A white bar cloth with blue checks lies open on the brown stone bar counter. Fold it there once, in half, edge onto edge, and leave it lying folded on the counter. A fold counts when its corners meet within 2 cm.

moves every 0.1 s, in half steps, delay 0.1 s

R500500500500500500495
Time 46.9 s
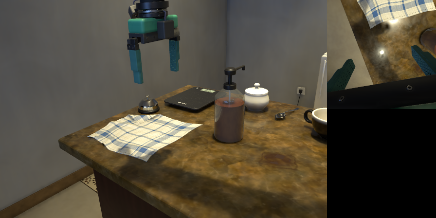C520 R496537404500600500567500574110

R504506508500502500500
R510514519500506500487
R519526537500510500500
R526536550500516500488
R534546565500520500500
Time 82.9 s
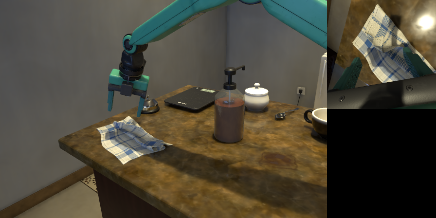C520 R463577447471593521595531496080

R476516522501510508500
hold
hold
hold
hold
R498506499501492496495
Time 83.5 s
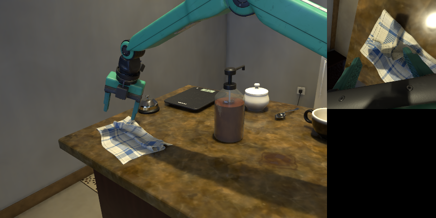C520 R460579450468592522594534492080

R497512500502484491490
R497518500502480488500
R498522499502478488488
R501528498503470487500
R503538497504464485492
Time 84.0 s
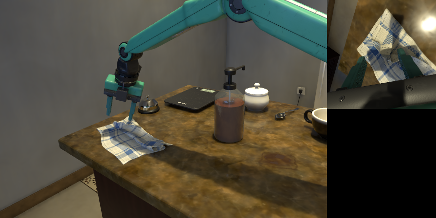C520 R460582450472594520596528503058

R505540497506462484500
R504536495506464487500
R498524493504476493500
R488514493
R474506494499504502500
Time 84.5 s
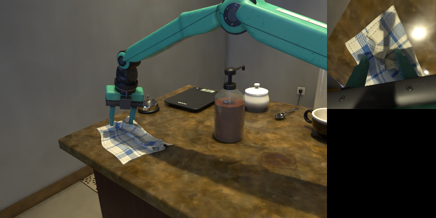C520 R460589449476596517594519527050

R463500495498514506500
R453498500495526512500
R448494506494534516500
R453494510494534516500
R458494509497530516500
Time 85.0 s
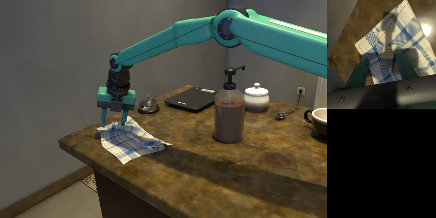C520 R452589449472594518596526512050

R465496510497526516500
R465496510499522517500
R457494514502520523500
R445492516508516528500
R438490518513510534500
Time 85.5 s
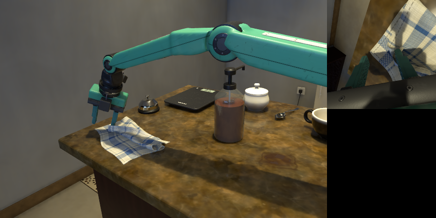C520 R443588451464590523592538495050

R436486517516504534500
R450480513513502524500
R468470507507500514500
R490458502
R510454498
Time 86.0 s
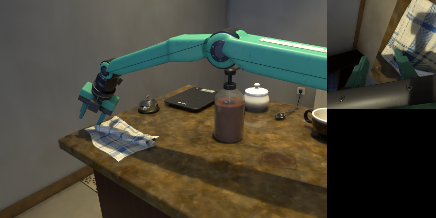C520 R433584454449580531584554496050

R513464497
R511482499
R506494500500500500500
hold
hold
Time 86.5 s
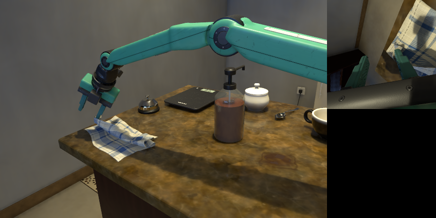C520 R435578453449580532584555496050

hold
R490504494
R479508488499500502500
R476516479
R479522475499498502500
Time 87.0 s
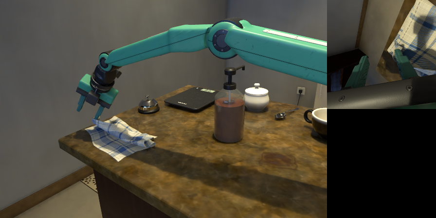C520 R433579452449580531583555496050

R485528472497498500500
R489530475
R494526479497500497500
R497520485
R499500489498500499500
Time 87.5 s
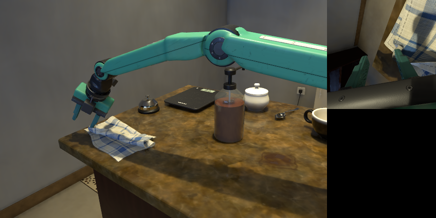C520 R430584447449581529584555495050

R505480491
R512464492501494493500
R519458493504486485504
R532460490505478478500
R542460488506472474506
